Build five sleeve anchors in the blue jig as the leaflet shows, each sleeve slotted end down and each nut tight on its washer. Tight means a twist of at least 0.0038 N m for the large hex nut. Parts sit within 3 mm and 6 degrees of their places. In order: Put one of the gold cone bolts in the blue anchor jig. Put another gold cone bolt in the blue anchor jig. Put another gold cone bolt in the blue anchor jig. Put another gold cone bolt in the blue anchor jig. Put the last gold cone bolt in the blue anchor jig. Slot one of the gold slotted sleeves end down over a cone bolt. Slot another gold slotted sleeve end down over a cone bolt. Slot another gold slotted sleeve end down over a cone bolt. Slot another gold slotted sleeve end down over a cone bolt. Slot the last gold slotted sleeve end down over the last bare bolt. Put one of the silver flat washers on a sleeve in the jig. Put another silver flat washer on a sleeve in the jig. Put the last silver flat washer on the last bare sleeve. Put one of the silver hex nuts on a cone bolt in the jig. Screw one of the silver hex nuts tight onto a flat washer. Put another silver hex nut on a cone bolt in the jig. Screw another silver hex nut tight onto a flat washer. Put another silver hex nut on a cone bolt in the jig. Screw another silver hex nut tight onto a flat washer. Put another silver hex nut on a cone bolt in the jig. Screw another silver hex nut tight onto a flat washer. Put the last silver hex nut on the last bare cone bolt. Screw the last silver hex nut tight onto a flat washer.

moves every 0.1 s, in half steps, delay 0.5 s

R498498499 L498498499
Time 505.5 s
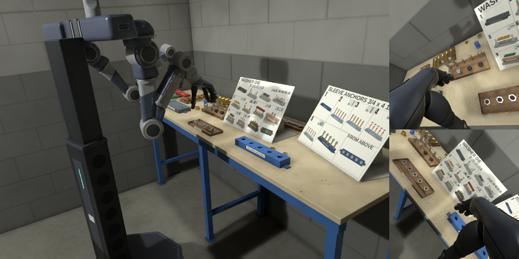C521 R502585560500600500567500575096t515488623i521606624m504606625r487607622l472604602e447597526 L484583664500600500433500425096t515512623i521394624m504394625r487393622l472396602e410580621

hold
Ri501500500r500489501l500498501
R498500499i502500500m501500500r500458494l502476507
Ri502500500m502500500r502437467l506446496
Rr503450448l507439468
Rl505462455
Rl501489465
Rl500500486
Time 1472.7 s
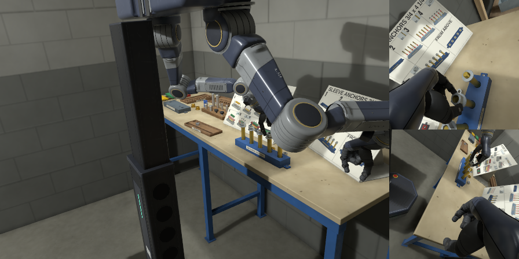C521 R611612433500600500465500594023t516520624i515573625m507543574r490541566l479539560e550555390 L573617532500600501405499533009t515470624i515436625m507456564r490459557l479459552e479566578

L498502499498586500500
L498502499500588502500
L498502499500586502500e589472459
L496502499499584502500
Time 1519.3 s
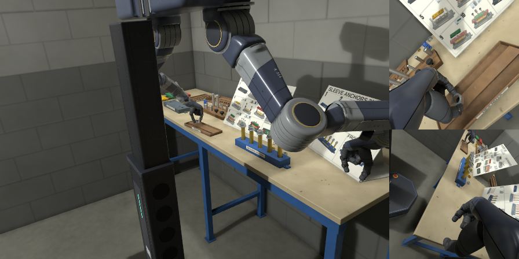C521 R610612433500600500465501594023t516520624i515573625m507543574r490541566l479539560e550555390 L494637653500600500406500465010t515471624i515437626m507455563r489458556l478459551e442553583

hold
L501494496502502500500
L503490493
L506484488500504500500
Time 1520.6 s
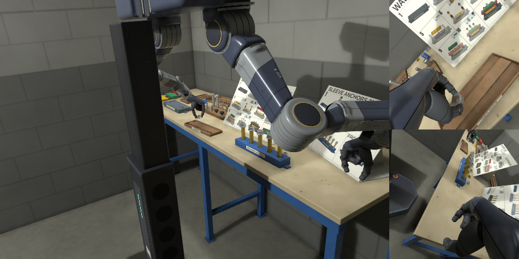C521 R610612433500600500465501594023t516520624i515573625m507543574r490541566l479539560e550555390 L498627647500600501403500475010t515471624i515437626m507455563r489458556l478459551e435550581

L528472454500516498500e490488502
L531478450500518498500
L534482445498518500500
L537486440498518500500
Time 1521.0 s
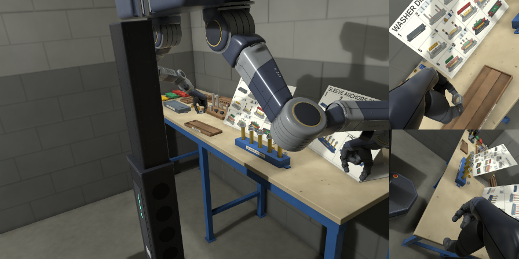C521 R610612433500600500465501594023t516520624i515573625m507543574r490541566l479539560e550555390 L502618640499600501401499485010t515471624i515437626m507455563r489458556l478459551e431546581

L537488440500518500500e501496504
L537488438500518500500
L539488438500520500500
L539486438500520498500e509498510
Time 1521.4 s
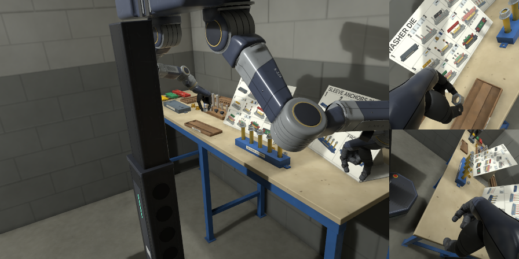C521 R610612433500600500465501594023t516520624i515573625m507543574r490541566l479539560e550555390 L508613631500600501400500497010t515471624i515437626m507455563r489458556l478459551e429544581

L539486438498518499500
L539488439498518500500
L539488438500518500500
L537486438500518500500e518494516
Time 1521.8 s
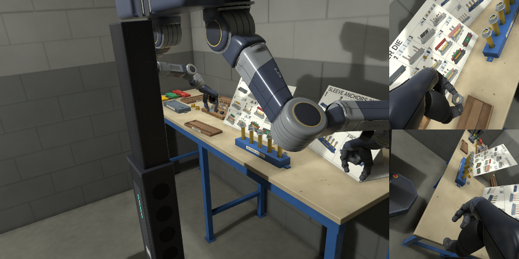C521 R610612433500600500465501594023t516520624i515573625m507543574r490541566l479539560e550555390 L517611617499600501401499511010t515471624i515437626m507455563r489458556l478459551e429544581

L537486438500514500500
L537488440500510500500
L537492440500502498500
L534494445500496498500e519506510
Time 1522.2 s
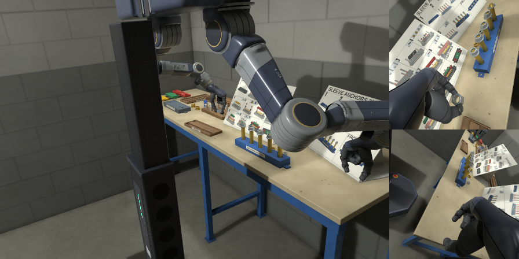C521 R610612433500600500465501594023t516520624i515573625m507543574r490541566l479539560e550555390 L527608602499600501404499527010t515471624i515437626m507455563r489458556l478459551e432544584

L520496464
hold
hold
hold
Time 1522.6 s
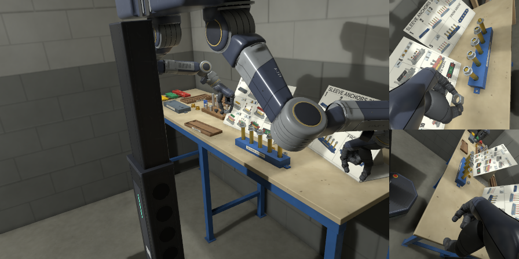C521 R610612433500600500465501594023t516520624i515573625m507543574r490541566l479539560e550554390 L535606590499600501406499534010t515471624i515437626m507455563r489458556l478459551e436543587

hold
hold
hold
L498500500
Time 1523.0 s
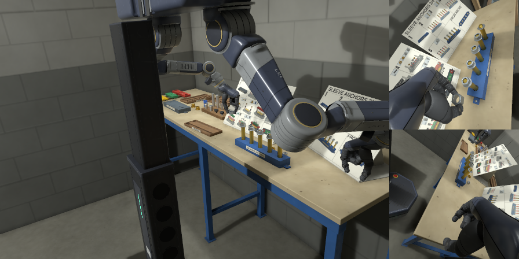C521 R611612433500600500465501594023t516520624i515573625m507543574r490541566l479539560e550555390 L539605584500600500405500532010t515471624i515437626m507455563r489458556l478459551e439544588

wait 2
L513498474500490500500
L527500450500480500500
L535500440500474500500
L537500440500472500500
L535500440502472500500
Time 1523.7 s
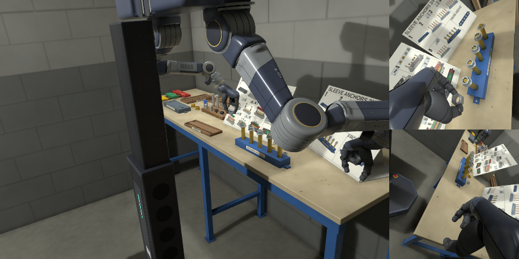C521 R610612433500600500465501594023t516520624i515573625m507543574r490541566l479539560e550555390 L539605584500600500405500532010t515471624i515437626m507455563r489458556l478459551e438544588

L534500443502472500500
L534500443500472500500
L534500443500472500500
L536498442502472500500
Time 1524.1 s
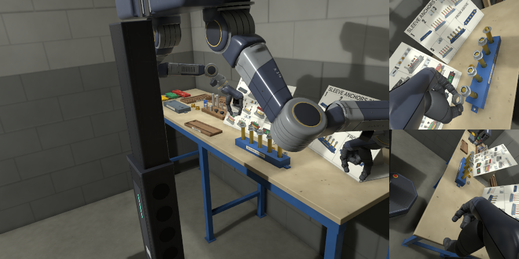C521 R610612433500600500465501594023t516520624i515573625m507543574r490541566l479539560e550555390 L544606576499600500402499520010t515471624i515437626m507455563r489458556l478459551e442548587

L536500442502472500500
L536500442501472498500
L536500444500472498500
L531500450500474500500
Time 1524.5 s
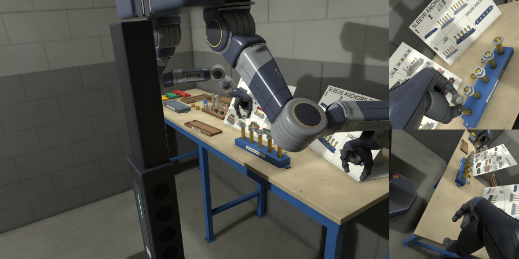C521 R610612433500600500465501594023t516520624i515573625m507543574r490541566l479539560e550555390 L553606561499600500400499496010t515471624i515437626m507455563r489458556l478459551e452565576

L528502452502478500500
L524502455502478500500e548510468
L524502455500478500500t501491498i502511496r500499500e563494514
L528502454500478500500
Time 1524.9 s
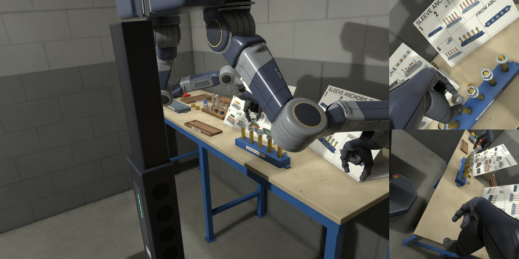C521 R611612433500600500465501594023t516520624i515573625m507543574r490541566l479539560e550555390 L560606549500600500403500477010t515471624i515437626m507455563r489458556l478459551e461573565

L533500449500476498500
L534500443500474498500
L531500448500476498500
L524502455500480498500
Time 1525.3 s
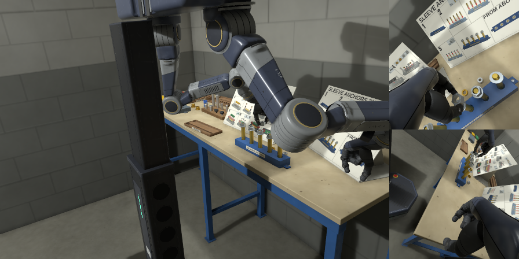C521 R611612432500600500465500594023t516520624i515573625m507543574r490541566l479539560e550555390 L567606538499600500409499459010t515471624i515437626m507455563r489458556l478459551e472579552

L517506465500486500500
L511508475500490500500
L506508488500494498500
L501506496i501509498
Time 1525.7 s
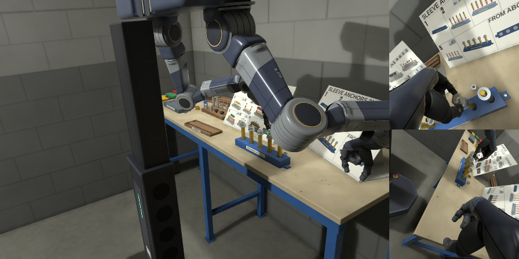C521 R611612433500600500465501594023t516520624i515573625m507543574r490541566l479539560e550555390 L575607527499600500418500442010t515472625i516438625m507455563r490457556l478459551e490575555

L498504499500498500500
L498504500
hold
hold
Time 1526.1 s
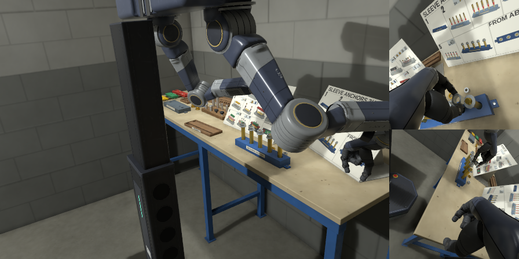C521 R611612432500600500465500594023t516520624i515573625m507543574r490541566l479539560e550555390 L580608519499600501426500433010t515472625i516438625m507455563r490457556l478459551e502572552

L496498501
hold
hold
L494498501
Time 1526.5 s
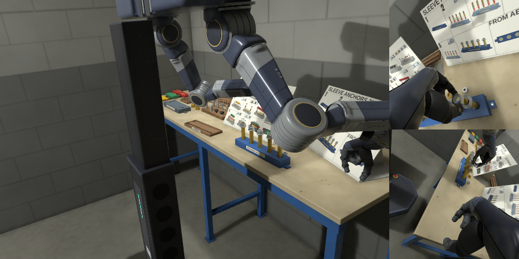C521 R611612433500600500465500594023t516520624i515573625m507543574r490541566l479539560e550555390 L580610518500600501427500431010t515471625i515437626m507455563r490457556l478459551e502572552

hold
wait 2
L498502500
L498504500
L499508502
